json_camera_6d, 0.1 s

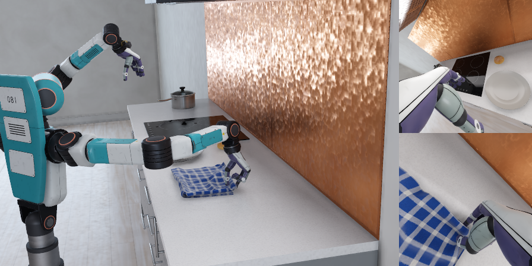R 127 195 1865, -36 92 16, 91 32 26, 7, tips 15 28 122, 15 65 123, 6 36 87, -8 32 78, -18 32 70. L -294 -257 2183, 5 97 26, -56 24 -80, 93, tips 15 10 122, 21 -103 119, 4 -105 123, -13 -106 119, -28 -102 98. Camera 1615, -5 -96 -26
{"right": {"position": [0.127, 0.195, 1.865], "rotation": [-0.192, -0.237, 0.952, 0.912, 0.316, 0.263], "gripper": 0.007, "thumb": [0.015, 0.028, 0.122], "index": [0.015, 0.065, 0.123], "middle": [0.006, 0.036, 0.087], "ring": [-0.008, 0.032, 0.078], "little": [-0.018, 0.032, 0.070]}, "left": {"position": [-0.294, -0.257, 2.183], "rotation": [0.830, 0.104, -0.548, -0.556, 0.241, -0.796], "gripper": 0.093, "thumb": [0.015, 0.010, 0.122], "index": [0.021, -0.103, 0.119], "middle": [0.004, -0.105, 0.123], "ring": [-0.013, -0.106, 0.119], "little": [-0.028, -0.102, 0.098]}}

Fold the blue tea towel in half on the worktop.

{"right": {"position": [0.130, 0.195, 1.865], "rotation": [-0.192, -0.237, 0.952, 0.912, 0.315, 0.263], "gripper": 0.000, "thumb": [0.015, 0.034, 0.120], "index": [0.015, 0.060, 0.122], "middle": [0.006, 0.036, 0.086], "ring": [-0.009, 0.031, 0.078], "little": [-0.018, 0.033, 0.071]}, "left": {"position": [-0.294, -0.257, 2.183], "rotation": [0.829, 0.104, -0.549, -0.556, 0.240, -0.795], "gripper": 0.093, "thumb": [0.015, 0.010, 0.122], "index": [0.021, -0.103, 0.119], "middle": [0.004, -0.105, 0.123], "ring": [-0.013, -0.106, 0.119], "little": [-0.028, -0.102, 0.098]}}
